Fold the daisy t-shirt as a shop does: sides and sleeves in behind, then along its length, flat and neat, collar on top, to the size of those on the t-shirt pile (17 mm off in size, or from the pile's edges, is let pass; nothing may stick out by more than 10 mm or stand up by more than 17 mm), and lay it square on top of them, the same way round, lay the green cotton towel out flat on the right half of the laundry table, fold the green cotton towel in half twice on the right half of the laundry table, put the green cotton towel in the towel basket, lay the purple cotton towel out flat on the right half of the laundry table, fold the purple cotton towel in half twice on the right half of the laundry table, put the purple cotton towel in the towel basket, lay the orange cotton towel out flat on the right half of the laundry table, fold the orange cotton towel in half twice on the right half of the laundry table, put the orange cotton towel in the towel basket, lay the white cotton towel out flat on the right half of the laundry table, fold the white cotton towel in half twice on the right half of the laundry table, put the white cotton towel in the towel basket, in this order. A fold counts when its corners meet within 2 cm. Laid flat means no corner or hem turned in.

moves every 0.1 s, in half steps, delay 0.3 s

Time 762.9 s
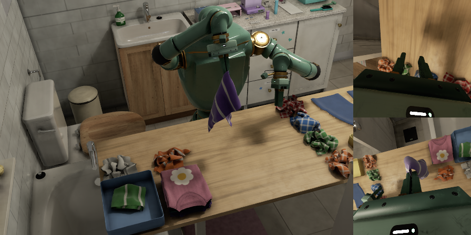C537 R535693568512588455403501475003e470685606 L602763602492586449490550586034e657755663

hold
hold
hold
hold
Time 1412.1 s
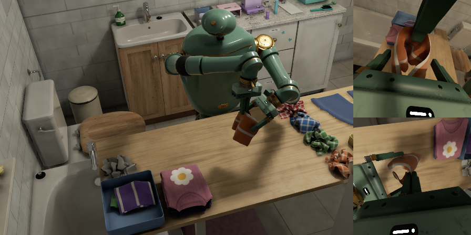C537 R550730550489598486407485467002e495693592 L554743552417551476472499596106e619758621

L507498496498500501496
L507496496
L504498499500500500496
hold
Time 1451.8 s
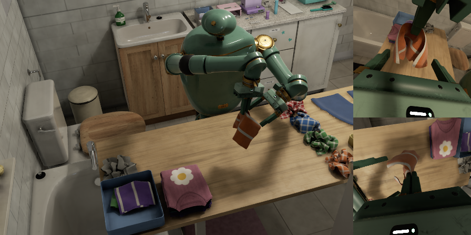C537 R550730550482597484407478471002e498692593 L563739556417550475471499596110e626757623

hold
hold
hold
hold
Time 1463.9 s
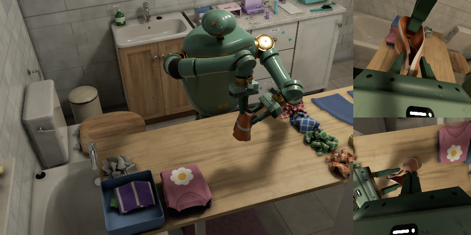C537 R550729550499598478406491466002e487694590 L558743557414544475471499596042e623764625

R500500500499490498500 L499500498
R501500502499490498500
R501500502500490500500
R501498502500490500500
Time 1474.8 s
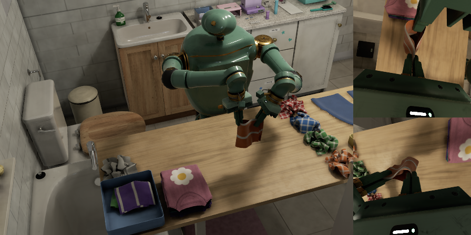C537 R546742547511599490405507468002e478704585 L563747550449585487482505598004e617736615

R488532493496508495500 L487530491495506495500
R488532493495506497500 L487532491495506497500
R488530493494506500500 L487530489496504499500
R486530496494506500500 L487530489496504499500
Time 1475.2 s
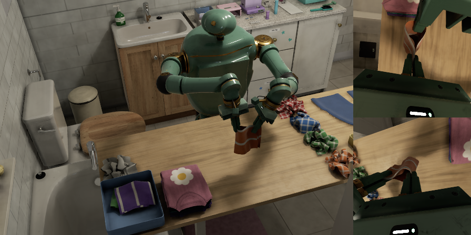C537 R543749545516598488404512474002e472709584 L561754547453588488487507599004e612737614

R484532494494506500500 L487532491494504500500
R484530494494504500500 L487530491494504500500
R486530494494504500500 L487530489494506500500
R486530494494504500500 L486530487496506499500
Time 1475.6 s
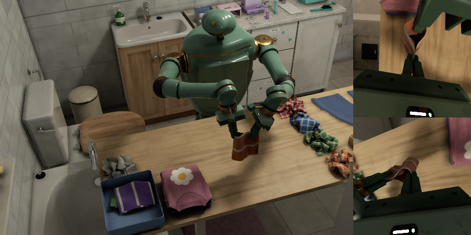C537 R541756543516597483403512478002e468714584 L558761545454588487491510599004e609741614

R484530496494506500500 L488530487496504499500
R484530496491506498500 L488532487494504500500
R487530497491506498500 L491530490492506500500
R490530501491508498500 L492530494492508500500
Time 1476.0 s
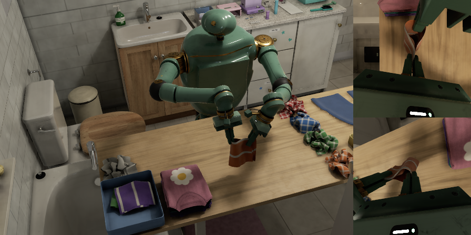C537 R537763541515596478403511481002e464717584 L555768542454587485495514599004e606744614

R494524502492506500500 L495524497492506500500
R495520504492502502500 L498520501494502500500
R499518502494500500500 L501516502494500500500
R501516502494500500500 L501518502496500499500
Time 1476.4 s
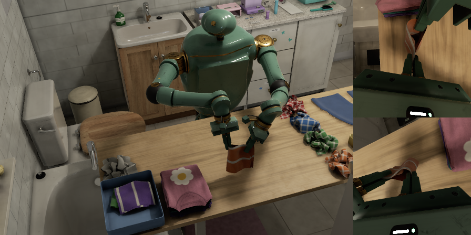C537 R535770541515595471402511485002e460721585 L553774540453587483500519598004e604747614

R501512502494500500500 L500512500496500499500
R499508502494500500500 L501506502496500499500
L501502502
R501500502498500501500 L501500502498500501500
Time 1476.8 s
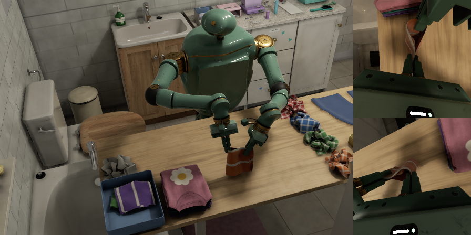C537 R534774541514593466402510485002e459724585 L552779540453586480501523597004e605751616

hold
hold
hold
hold
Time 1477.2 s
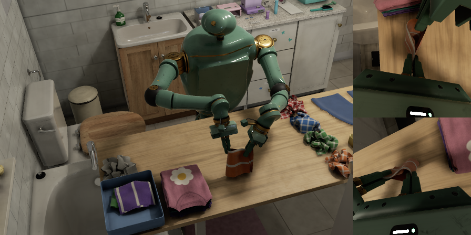C537 R534775541515592464402510485002e458724585 L552780540453585478501525597004e606753616

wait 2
R499502502498500501500 L498502501498500501500
R499506504496500501500 L498508501496500499500
R500510506492500500500 L499512504496500499500
R502512506489500499500 L500512506494500500500
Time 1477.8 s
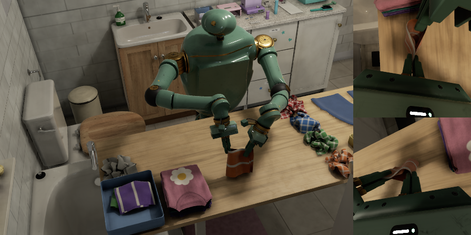C537 R534775541514592464402509485002e458724585 L552780540453585478501525597004e606753616

R500512508489500499500 L498512509492500500500
R501512510490500501500 L499512511494500500500
R501510512492500500500 L499510511494500502500
R501510512492500500500 L501510512494500500500
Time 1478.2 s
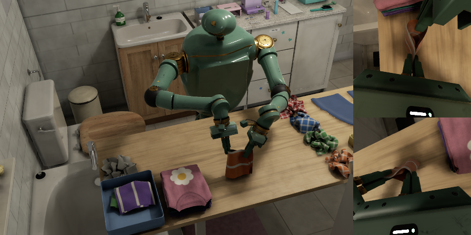C537 R534778542514590459402508485002e457726585 L552782540453585475501528596004e607756617

R500508515492500500500 L501510512494500500500
R498508515494500500500 L500508515
R498506515494500500500 L500508515496500499500
R500506515494500500500 L500508515494500500500
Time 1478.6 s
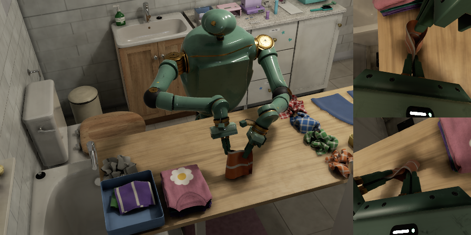C537 R535780544514587453402507484002e456727585 L552785542453583471500533594004e610761620

R500506516494500500500 L500506516
R500506516494500500500 L500504516496502501500
R500508516494500500500 L499506517496502499500
R500508515494500500500 L499506517496500499500e504522515
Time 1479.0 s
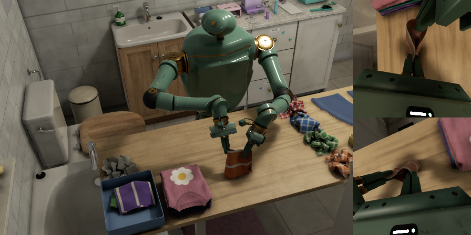C537 R534782547514585449402507483002e455729586 L552787545453582468500537593004e612765623

R499506517 L500506516496500501500
R499504517496500501500 L500506515496500501500
R499504513496500501500 L499506513
R501504510 L501502510498500499500
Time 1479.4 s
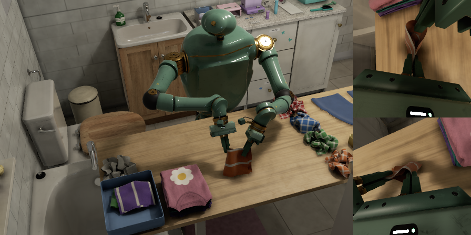C537 R535784550514582445402506483002e455730586 L552788549453581465501539592004e614769625

R500502506498500501500 L500500506
hold
hold
hold
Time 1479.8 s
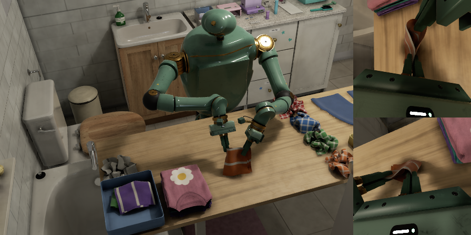C537 R534785553514581443402505483002e455731586 L552790551453580464501541591004e616771627

R502500506 L500500506
R501502512498500499500 L501504510498500501500
R499506517494500500500 L500506515496500501500
R497508518494500500500 L499506517
R499510519494500500500 L499508519496500499500
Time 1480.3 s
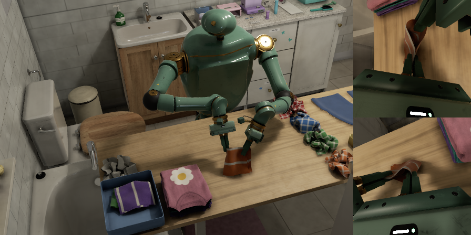C537 R535785553514581442402505483002e455731586 L552790552453580464501542591004e616772628

R499512519494500500500 L499512519
R499510519494500500500 L501512518498500501500
R499510519494502500500 L501510518496500501500
R500510521494502500500 L499510519
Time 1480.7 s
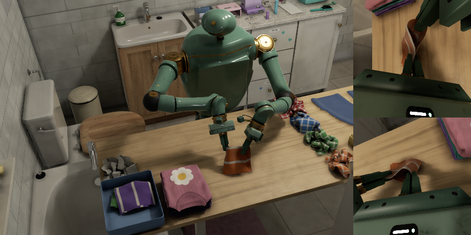C537 R534787557514578439402505483002e455732586 L552791555453579462501544590004e618775631

R500510521494500502500 L499510519496500499500
R499510519494500502500 L499510519
R499512519496500499500 L500510521496500499500
R499512519496500499500 L499512519
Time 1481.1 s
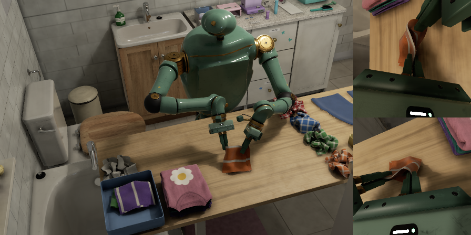C537 R534789561514575435402504483002e456735586 L552794559453578460500546589004e620778634

R499512519494500500500 L499512519496502501500
R499512519494500500500 L501512518496500501500
R499512519494500502500 L503512518496500499500
R501512518494500502500 L500512516
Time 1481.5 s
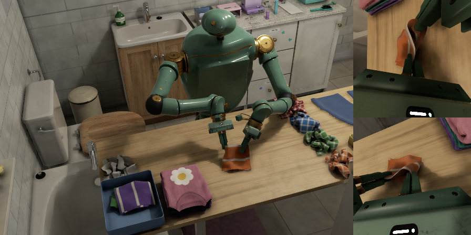C537 R534792565514573433402503483002e458737585 L552796563453577457500548588004e621781638

R501512518494500500500 L500512515498500501500
R500512516 L500512516496500501500
R500512516496500501500 L499512519
R501512518496500501500 L497510519
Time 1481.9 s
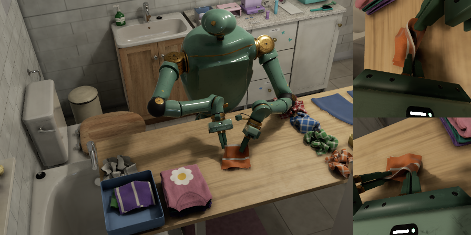C537 R534795569514570430402502482002e460741585 L552799566453576456501551586004e623784641

R499510519494500500500 L497510519
R499506517 L500506515
R499504513 L499504513
Re508498498
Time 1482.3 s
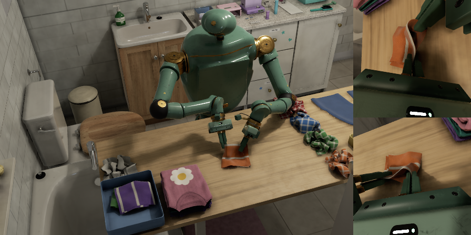C537 R534798572514567427402501482002e462744586 L552802570453575454501552585004e624786645

hold
hold
hold
hold
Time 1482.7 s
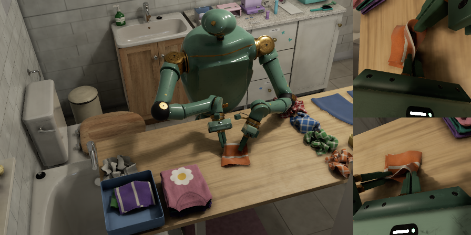C537 R534799575514566426402501482002e463746586 L552803573453575454500552585005e625788647

R501498502498500501518 L501498502498500501516
hold
R499498504500500500500 L503496503
R497498505 L504494505
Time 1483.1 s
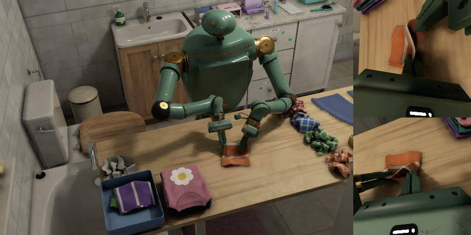C537 R534799574514566426402501482002e463746585 L552803573453575454501552585007e625788647

R498498507 L504492505
R500498508502500499500 L504490507
R499498513 L507486510
R496496516504500499500 L511484516
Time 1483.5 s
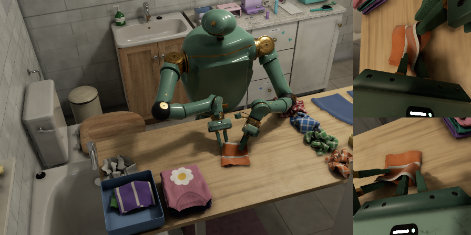C537 R534798575514566426402501482020e463746585 L553802573452575454500553585021e626788647

R495492518504500501500 L511484518
R497490518 L511482518
R499490517502500501500 L511482516
R499490513504500499500 L508482514502500499500
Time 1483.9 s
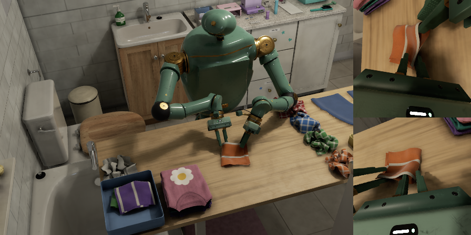C537 R534798578514567427402502482020e463747586 L555800576452575454500553585021e628787648

R498490509508500498500 L508480512504500499500e505492496
R497488505510500497500 L511480509508500500500
R494486502515500496500 L512478505513498501500
R491484498519500495500 L512476505516498500500
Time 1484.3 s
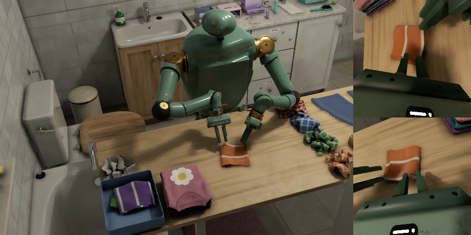C537 R533796581515569429402502482020e463746585 L557796579453575454500552585021e631786648

R486480494521500492500 L510474506519498501500
R484478494521498492500 L509474504519496501500
R479474493521498492500 L507474504519496501500
R477472492521500492500 L507472504519498501500
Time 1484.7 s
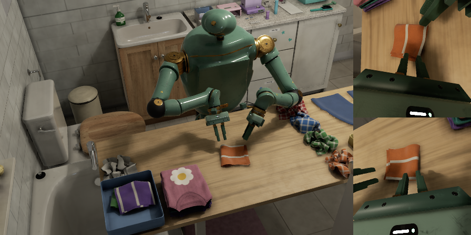C537 R532793581517576438402508483020e458742586 L559791580453579461499543590021e633782645

R475472491521500492500 L507470504519498501500
R476472490519498493500 L507472504517498501500
R481476493515498496500 L505478503515498500500
R488484495512500497500 L502484501510500499500
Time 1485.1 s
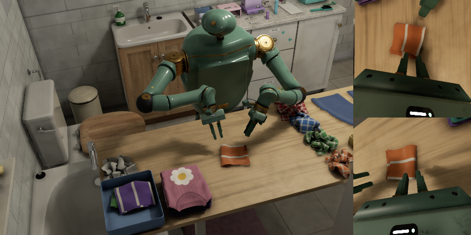C537 R527787579522584450403516484020e446737590 L561785581453584472497530595021e635774639

R493492498
hold
hold
hold
